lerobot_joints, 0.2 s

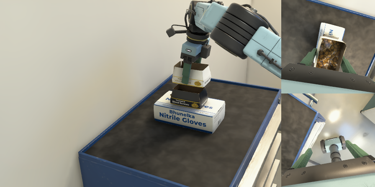R joints 101 7 -81 78 -81 103 -108, 455 15 155, 0 0 -100, 0 -100 0, 110. L joints -37 134 30 80 118 -77 59, 504 442 169, 12 12 -99, 71 -71 0, 72. Torso joints 290. Camera -483 836 622, 88 -20 -43, -25 -97 -6
{"right_j1.pos": 101.0, "right_j2.pos": 7.4, "right_j3.pos": -80.8, "right_j4.pos": 77.5, "right_j5.pos": -81.5, "right_j6.pos": 102.5, "right_j7.pos": -108.0, "right_grip.pos": 100, "left_j1.pos": -37.4, "left_j2.pos": 134.3, "left_j3.pos": 29.8, "left_j4.pos": 80.1, "left_j5.pos": 117.9, "left_j6.pos": -76.5, "left_j7.pos": 59.4, "left_grip.pos": 65, "t1.pos": 289.8}

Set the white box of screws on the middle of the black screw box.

{"right_j1.pos": 101.0, "right_j2.pos": 7.5, "right_j3.pos": -80.8, "right_j4.pos": 77.8, "right_j5.pos": -81.5, "right_j6.pos": 102.5, "right_j7.pos": -107.9, "right_grip.pos": 100, "left_j1.pos": -38.4, "left_j2.pos": 134.7, "left_j3.pos": 30.0, "left_j4.pos": 79.4, "left_j5.pos": 117.9, "left_j6.pos": -75.8, "left_j7.pos": 59.3, "left_grip.pos": 60, "t1.pos": 289.9}
